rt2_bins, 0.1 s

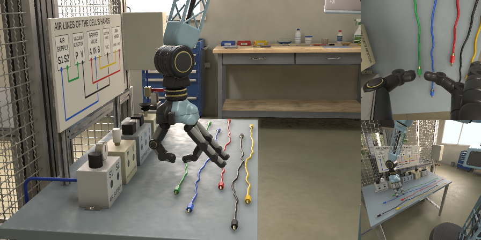R 717 198 78, -3 1 -100, -93 37 3, 17, tips 0 -24 157, 30 121 161, 0 17 159, -30 121 161. Base. Camera 874 1393 493, -13 -96 -24, -99 14 -2

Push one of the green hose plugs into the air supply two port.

0 129 135 124 128 128 132 231 128 129 127 128 127 129 128 123 126 128 127 129 128 128 128
